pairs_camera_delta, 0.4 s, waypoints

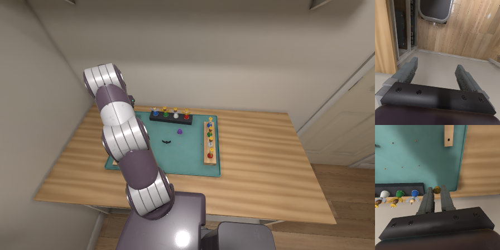R -323 -74 862, -1 44 90, -100 3 -3, 20. L -468 423 331, 0 61 79, -7 79 -61, 94. Base. Head -86 52. Camera 1596, 0 -61 -79

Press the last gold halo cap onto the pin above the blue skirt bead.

R: position x=+88 y=-57 z=+43 rotation rx=+0.2 ry=-8.3 rz=-11.0 grip=-8 | L: position x=+0 y=+0 z=+0 | base forward=+0 left=+0 turn_left=+0.0 | head pan=+0.1 tilt=+0.0
